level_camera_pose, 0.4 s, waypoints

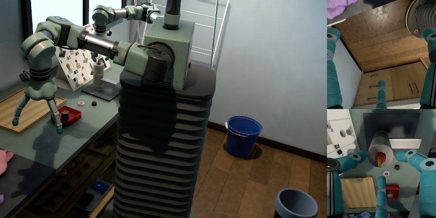R -263 785 1856, 0 100 0, 55 0 -84, 58, tips 0 -37 146, 32 18 146, -32 19 146. L -313 649 988, 0 100 0, 15 0 99, 142, tips 0 82 147, 71 -41 147, -71 -41 147. Base. Camera 1786, 6 50 87, 99 -11 0
R434696714500600500555500416058t500500500i500500500m500500500 L422662497500600500515500599142t500500500i500500500m500500500 B500500500

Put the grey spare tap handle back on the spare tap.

R438686717500600500573500431043t500503500i498499501m502499500
